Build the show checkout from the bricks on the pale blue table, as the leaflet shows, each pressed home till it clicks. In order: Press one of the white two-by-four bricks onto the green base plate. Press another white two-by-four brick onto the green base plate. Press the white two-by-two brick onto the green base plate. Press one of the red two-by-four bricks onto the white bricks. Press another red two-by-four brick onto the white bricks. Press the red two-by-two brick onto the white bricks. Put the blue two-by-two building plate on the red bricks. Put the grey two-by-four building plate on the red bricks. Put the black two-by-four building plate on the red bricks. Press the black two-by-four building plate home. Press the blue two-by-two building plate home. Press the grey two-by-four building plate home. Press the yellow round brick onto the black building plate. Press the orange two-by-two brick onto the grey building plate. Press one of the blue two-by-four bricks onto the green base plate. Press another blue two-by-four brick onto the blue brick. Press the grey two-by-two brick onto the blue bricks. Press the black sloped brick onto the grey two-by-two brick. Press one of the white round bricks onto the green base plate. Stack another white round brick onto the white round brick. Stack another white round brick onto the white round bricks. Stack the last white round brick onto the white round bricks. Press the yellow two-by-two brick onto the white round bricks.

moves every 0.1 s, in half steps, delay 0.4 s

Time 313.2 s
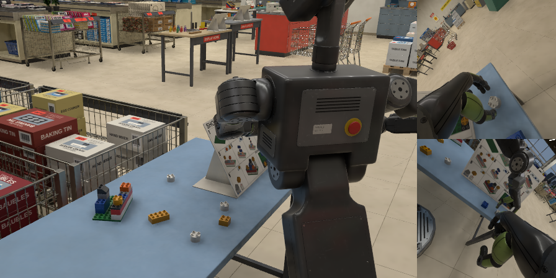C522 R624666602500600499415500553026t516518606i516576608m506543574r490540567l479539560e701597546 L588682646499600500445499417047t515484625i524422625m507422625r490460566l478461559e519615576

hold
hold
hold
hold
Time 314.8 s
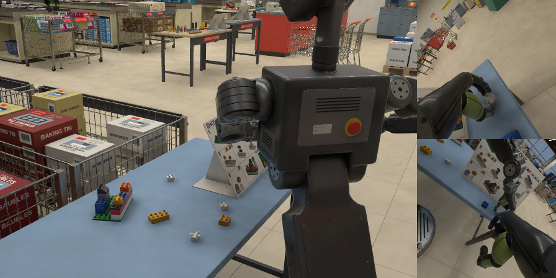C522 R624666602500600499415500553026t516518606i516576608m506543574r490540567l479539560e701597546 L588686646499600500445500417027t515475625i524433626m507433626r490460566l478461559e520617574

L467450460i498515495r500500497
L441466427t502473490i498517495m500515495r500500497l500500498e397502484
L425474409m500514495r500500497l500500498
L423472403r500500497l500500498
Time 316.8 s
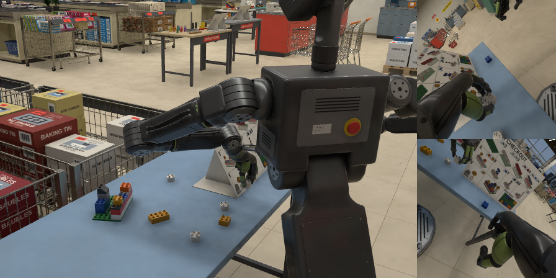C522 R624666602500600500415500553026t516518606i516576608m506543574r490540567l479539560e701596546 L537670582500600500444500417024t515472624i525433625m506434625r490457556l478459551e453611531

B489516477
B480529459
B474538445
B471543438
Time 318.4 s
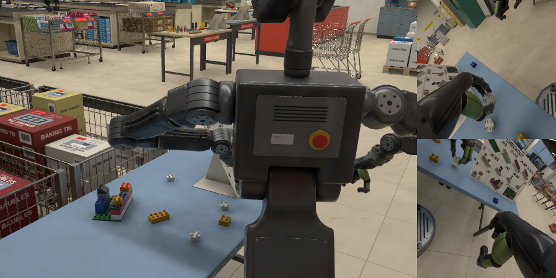C522 R624666564499600500432500574026t516518606i516576608m506543574r490540567l479539560e683596489 L534670568499600500424499435024t515472624i525433625m506434625r490457556l478459551e439611541

L471496505
L436494509
L403492512
L384492517
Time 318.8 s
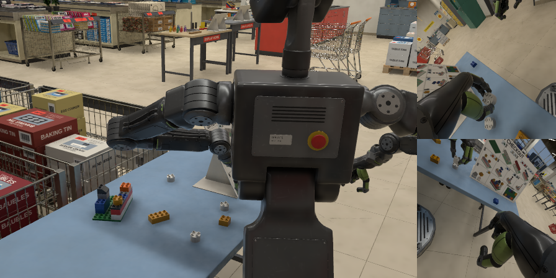C522 R623666564499600500432500574026t516518606i516576608m506543574r490540567l479539560e683596489 L534670568500600500424500435024t515472624i525433625m506434625r490457556l478459551e439611541

L372490521
L372490521
L373490520
L376492520
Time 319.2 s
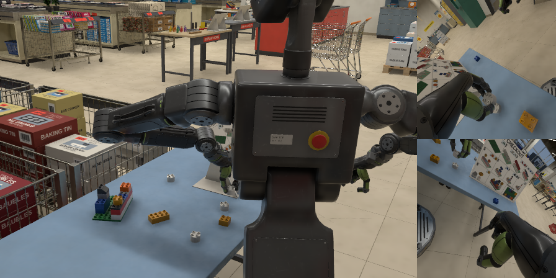C522 R623666564499600500432500573026t516518606i516576608m506543574r490540567l479539560e683596489 L515669571499600500424500435024t515472624i525433625m506434625r490457556l478459551e427598530

L376492520
L376492520
L376492520500502500500
L375492518
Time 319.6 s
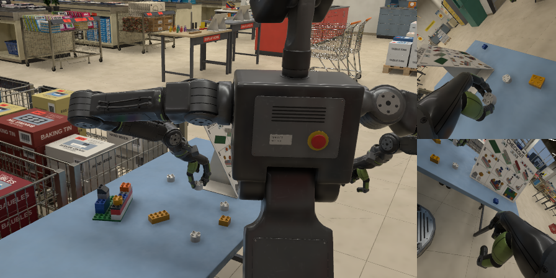C522 R623666564499600500432500574026t516518606i516576608m506543574r490540567l479539560e683596489 L488667575500600500424500435024t515472624i525433625m506434625r490457556l478459551e419583514

L375492518i497517494
L376494520
L375494521
L375494521
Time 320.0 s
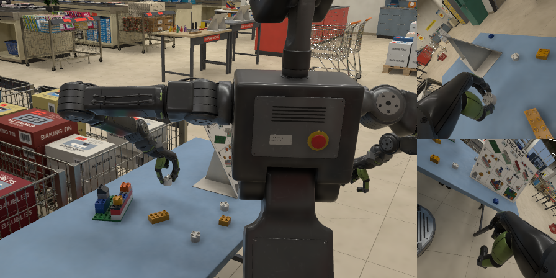C522 R623666564500600500432500574026t516518606i516576608m506543574r490540567l479539560e683596489 L461665579500600500424500435023t515472624i525433625m506434625r490457556l478459551e418577506

L376498523
L382508521500502503500
L416542512
L460578503e514540550
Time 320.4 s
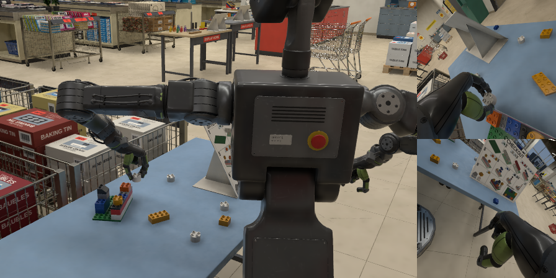C522 R623666564500600500432500574026t516518606i516576608m506543574r490540567l479539560e683596489 L434664584500600500424500435023t515472624i525433625m506434625r490457556l478459551e418577507

L487584500e516536543
L496560501e514530527
L500534497
hold
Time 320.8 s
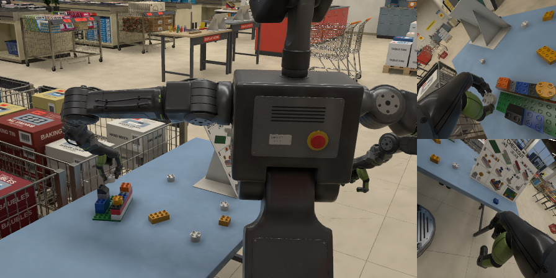C522 R623666564500600500432500573026t516518606i516576608m506543574r490540567l479539560e683596489 L416673586500600500423500436023t515472624i525433625m506434625r490457556l478459551e420585516

hold
hold
hold
hold
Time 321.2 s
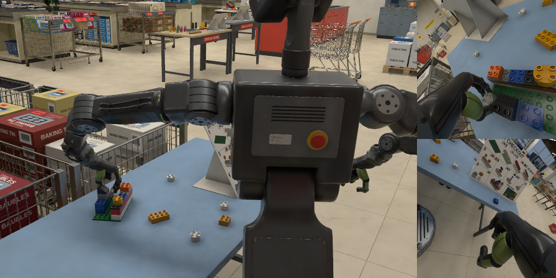C522 R623666564500600500432500573026t516518606i516576608m506543574r490540567l479539560e683596489 L415682587499600500423499436023t515472624i525433625m506434625r490457556l478459551e422590521

L502498499
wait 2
L503500500500500497500
L503500500502500496500
L503502500
L503502500
hold
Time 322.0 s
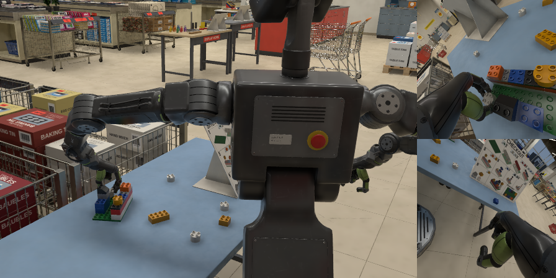C522 R623666564500600500432500574026t516518606i516576608m506543574r490540567l479539560e683596489 L415682587499600500423499436023t515472624i525433625m506434625r490457556l478459551e422590521

hold
hold
L499500498499502498500e503514500
hold
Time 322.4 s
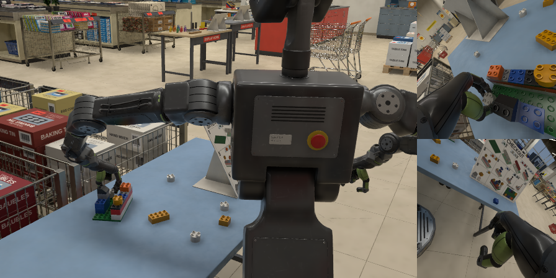C522 R623666564500600500432500574026t516518606i516576608m506543574r490540567l479539560e683596489 L415683587501600501423501436023t515472624i525433625m506434625r490457556l478459551e422591521

L499502496
L499500498
L500502500
L502504499e502512499
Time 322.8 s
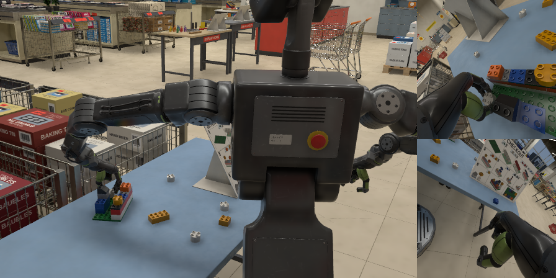C522 R623666564500600500432500574026t516518606i516576608m506543574r490540567l479539560e683596489 L415683587502600500423501437023t515472624i525433625m506434625r490457556l478459551e423592521

L502510499e505514496
L502516496498500501500e504516502
L502522496497500502500e507514502
L501526494495500504500e506516505
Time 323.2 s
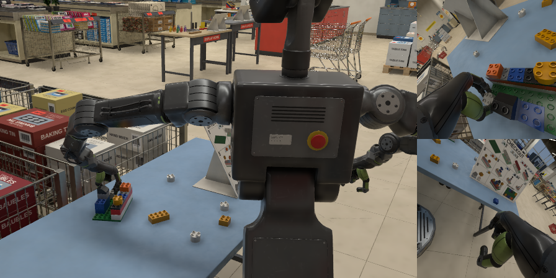C522 R623666564500600500432500573026t516518606i516576608m506543574r490540567l479539560e683596489 L415684587502600500423501436023t515472624i525434625m506434625r490457556l478459551e423594521

L499524493500502500500e505522504
L497522492504502495500t504471489i497513496
L498512494
L500502497497500502500
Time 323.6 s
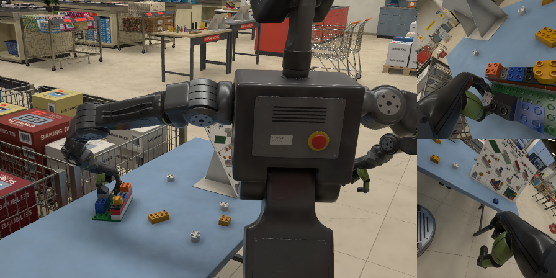C522 R623666564499600500432500573026t516518606i516576608m506543574r490540567l479539560e683596489 L415685587500600500423500436023t514472624i524434624m506435624r490457556l478459551e423595521

L502500499495500504500
hold
hold
L500500497t502478493i499511497m500510496
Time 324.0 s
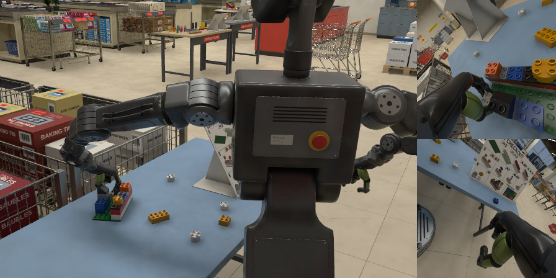C522 R623666564499600500432500574026t516518606i516576608m506543574r490540567l479539560e683596489 L415685587502600501423502436023t515472624i524433625m506434625r490457556l478459551e423596520

L500496497t501492498i500504499m500504499
L502494499t500501500i500499500m500499500
L502486499t500503500i499497500m500497500
L502460499t500504500i499495500m500495500
L506436501t500512500i499488500m500489500r500502504l500500503
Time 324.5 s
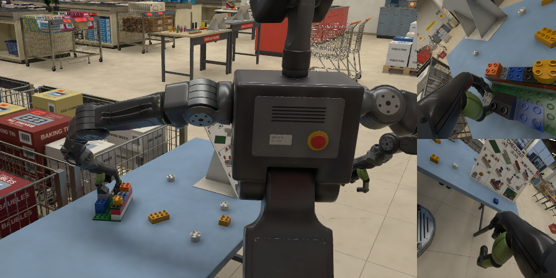C522 R623666564500600500432500573026t516518606i516576608m506543574r490540567l479539560e683596489 L415685587501600500423501436024t515472624i525433625m505434625r490457556l478459551e423595520

L525430516500498500500t500510500i500492500m501492500l500501503
L548442536500492500500t500506500i500496500r500502507l501502506
L575472558500484500500r500500504l500501503
L595498573500478500500r500500502
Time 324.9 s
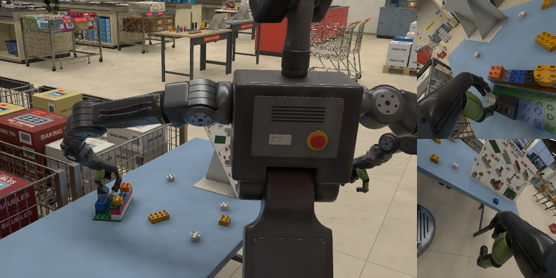C522 R623666564500600500432500573026t516518606i516576608m506543574r490540567l479539560e683596489 L416676587501600500423501436042t515481624i523424625m505425625r490458558l478459552e421590517

L605512580500476500500r500500502l500500502
L605512580501476502500
L606512578501476502500r500500502e522516558
L604512576501474502500r500500502l501500501
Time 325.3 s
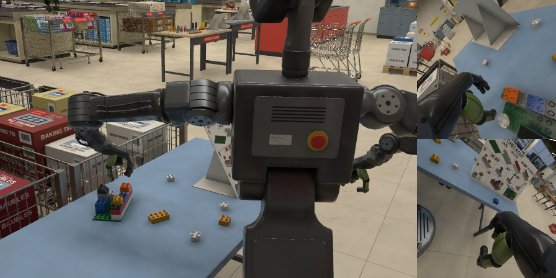C522 R623666564500600500432500574026t516518606i516576608m506543574r490540567l479539560e683596489 L433672600501600499432500427047t515485624i524422625m506423625r490459562l478460556e421588518

L599512573501474502500l501500501
L591514566500478500500
L567518547500482500500l500500501
L543522530501486502500
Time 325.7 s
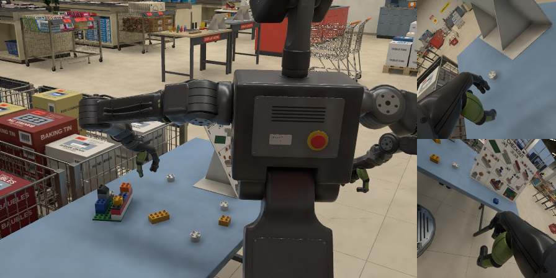C522 R623666564500600500432500574026t516518606i516576608m506543574r490540567l479539560e683596489 L454675618500600499446499416047t515484624i524422625m506423625r490459565l479460558e426592530

L519516511
L504504502502498499500
L498500497
hold
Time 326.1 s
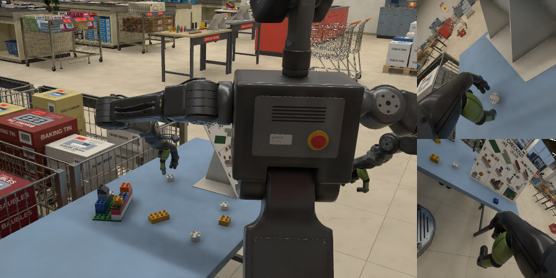C522 R623666564500600500432500574026t516518606i516576608m506543574r490540567l479539560e683596489 L467679627499600499456499410047t515484624i524422625m506423625r490459566l479461559e433596542

hold
hold
hold
L499500496
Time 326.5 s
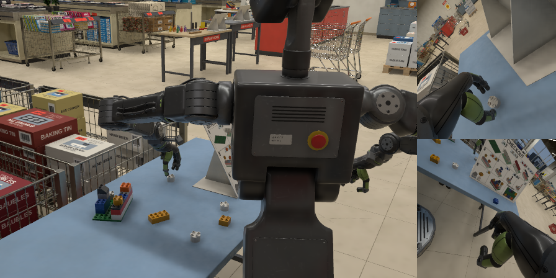C522 R623666564500600500432500573026t516518606i516576608m506543574r490540567l479539560e683596489 L467680628500600500456500410047t515484624i524422625m506423625r490459566l479461559e433597542

hold
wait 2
L497508500
L498520501501498502500
L500526500
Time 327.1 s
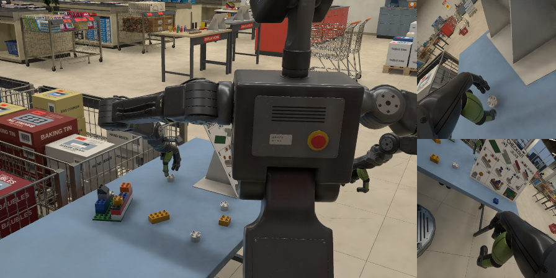C522 R623666564500600500432500574026t516518606i516576608m506543574r490540567l479539560e683596489 L467680627500600500456500410047t515484624i524422625m506423625r490459566l479461559e433597542

L502522499
L499512498
hold
L500498500500500500500
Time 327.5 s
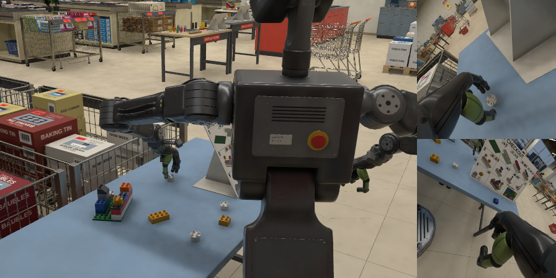C522 R623666564500600500432500574026t516518606i516576608m506543574r490540567l479539560e683596489 L467684628499600500457500410047t515484624i524422625m506423625r490459566l479461559e434599543

hold
hold
hold
hold
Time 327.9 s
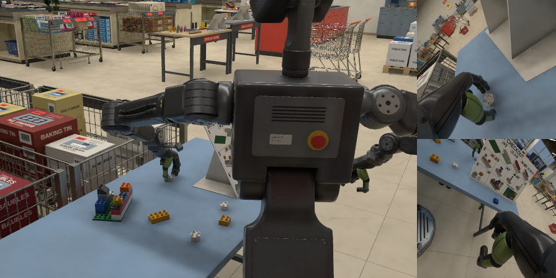C522 R623666564500600500432500574026t516518606i516576608m506543574r490540567l479539560e683596489 L467686628499600500457500410047t515484624i524422625m506423625r490459566l479461559e435600543

L502496499
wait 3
Lt500488500i500511500m500511500
L499500498
Lt500489500i500511500m500512500
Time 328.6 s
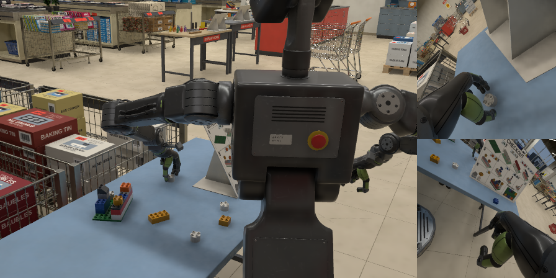C522 R623666564500600500432500574026t516518606i516576608m506543574r490540567l479539560e683596489 L467686628499600500457499410047t515484624i524422625m506423625r490459566l479461559e435600544

L502500499t500491500i500509500m500505500
Lt501496499i500501500m500501499
L500496497t502484495i499505498m500506497r500500498l500500498
L496472495t503474490i498510496m499511495r500500497
L487446490500502500500t503473490i498513496m499513495l501500497
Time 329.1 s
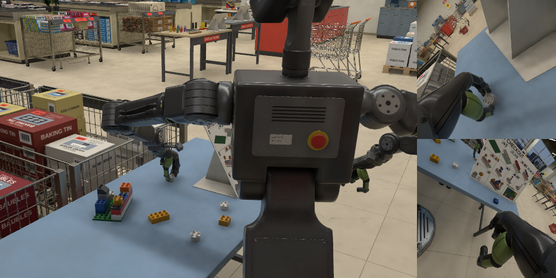C522 R623666564500600500432500574026t516518606i516576608m506543574r490540567l479539560e683596489 L467686628499600500457500410027t514475625i524433626m506434626r490459566l479461559e435600544

L452444464500508500500t503473490i498516495m499515494r500500497
L418458437500514500500m500516494r500500497l501499498
L399466422500520500500m500515494l500500498
L399466419500522500500r500500497l500500498
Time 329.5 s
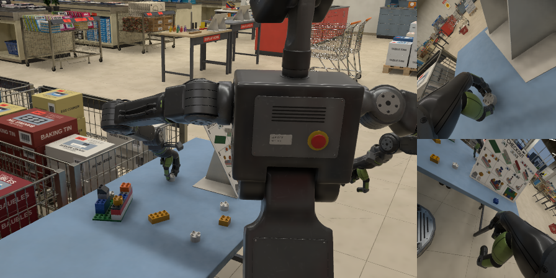C522 R623666564500600500432500574026t516518606i516576608m506543574r490540567l479539560e683596489 L466682627499600500457500410024t515472624i524432625m506433625r490459564l478460558e433597542

L402466419499522498500
L402468422499522498500r500499497l500499498
L400470420500522500500
L400478420500522500500
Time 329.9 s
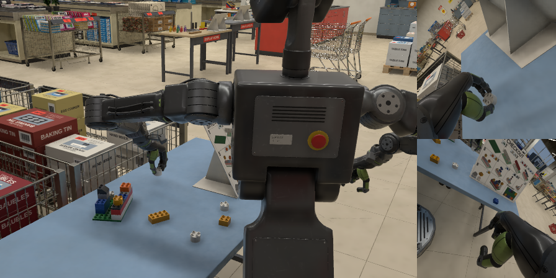C522 R623666564499600500432500573026t516518606i516576608m506543574r490540567l479539560e683596489 L449673614498600500447499415024t515472624i524433625m506434625r490459561l479460555e423590526

L411502430499522498500t502473490r499499498l500499498
L428528442497520500500
L459546466498516501500
L485552487500512500500e510526525
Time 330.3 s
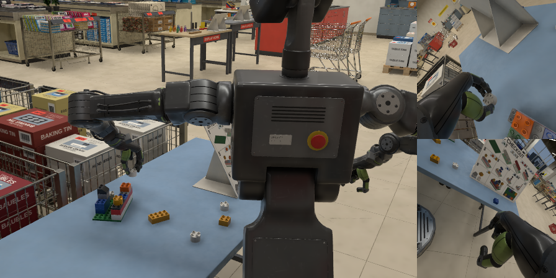C522 R623666564500600500432500573026t516518606i516576608m506543574r490540567l479539560e683596489 L428667597499600501434500425024t515472624i525433625m506434625r490459558l479459553e419584513

L499534498
L501508502500502503500
hold
hold
